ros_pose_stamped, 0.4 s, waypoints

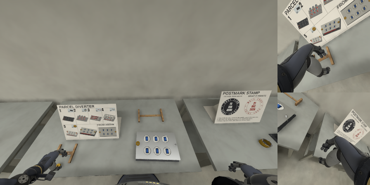R 140 -498 163, 0 0 -100, 98 -20 0, 27, tips 15 26 124, 23 67 125, 7 68 125, -10 40 66, -21 39 59. L 247 469 91, 0 -1 -100, -100 -8 0, 44, tips 15 -17 124, 24 -76 125, 6 -76 125, -9 -41 66, -21 -39 59. Base. Camera 131 -3 799, 70 -3 -71, -4 -100 0
right_pose: {position: {x: 0.1402, y: -0.4982, z: 0.1631}, orientation: {x: -0.774, y: -0.633, z: 0.002, w: 0.000}}
right_gripper: {position: 0.0266}
right_thumb: {thumb_x: 0.0146, thumb_y: 0.0261, thumb_z: 0.1244}
right_index: {index_x: 0.0233, index_y: 0.0675, index_z: 0.1252}
right_middle: {middle_x: 0.0065, middle_y: 0.0679, middle_z: 0.1248}
right_ring: {ring_x: -0.0102, ring_y: 0.0405, ring_z: 0.0662}
right_little: {little_x: -0.0214, little_y: 0.0390, little_z: 0.0593}
left_pose: {position: {x: 0.2470, y: 0.4694, z: 0.0909}, orientation: {x: 0.733, y: -0.680, z: 0.002, w: 0.001}}
left_gripper: {position: 0.0439}
left_thumb: {thumb_x: 0.0155, thumb_y: -0.0172, thumb_z: 0.1239}
left_index: {index_x: 0.0235, index_y: -0.0764, index_z: 0.1252}
left_middle: {middle_x: 0.0064, middle_y: -0.0759, middle_z: 0.1249}
left_ring: {ring_x: -0.0095, ring_y: -0.0406, ring_z: 0.0663}
left_little: {little_x: -0.0211, little_y: -0.0388, little_z: 0.0594}
base: {forward: 0.0000, left: 0.0000, turn_left: 0.000}

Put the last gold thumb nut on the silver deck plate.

right_pose: {position: {x: 0.1402, y: -0.4984, z: 0.1630}, orientation: {x: -0.774, y: -0.633, z: 0.002, w: 0.000}}
right_gripper: {position: 0.0263}
right_thumb: {thumb_x: 0.0148, thumb_y: 0.0265, thumb_z: 0.1243}
right_index: {index_x: 0.0232, index_y: 0.0669, index_z: 0.1250}
right_middle: {middle_x: 0.0065, middle_y: 0.0672, middle_z: 0.1248}
right_ring: {ring_x: -0.0102, ring_y: 0.0405, ring_z: 0.0664}
right_little: {little_x: -0.0211, little_y: 0.0390, little_z: 0.0593}
left_pose: {position: {x: 0.2354, y: 0.5356, z: 0.0635}, orientation: {x: 0.810, y: -0.586, z: 0.001, w: -0.001}}
left_thumb: {thumb_x: 0.0161, thumb_y: -0.0175, thumb_z: 0.1239}
left_index: {index_x: 0.0235, index_y: -0.0766, index_z: 0.1252}
left_middle: {middle_x: 0.0065, middle_y: -0.0760, middle_z: 0.1249}
left_ring: {ring_x: -0.0095, ring_y: -0.0406, ring_z: 0.0664}
left_little: {little_x: -0.0205, little_y: -0.0389, little_z: 0.0585}
